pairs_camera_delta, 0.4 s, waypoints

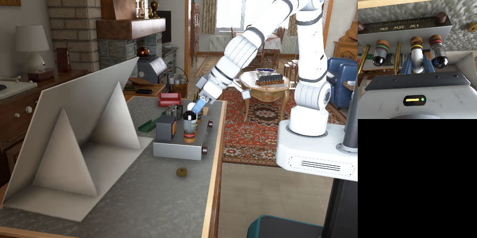R 39 -17 873, -57 73 38, -18 34 -92, 29. Camera 1333, 0 -94 -34

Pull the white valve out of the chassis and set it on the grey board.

position x=+0 y=-23 z=-8 rotation rx=-0.1 ry=-0.2 rz=+0.5 grip=-9
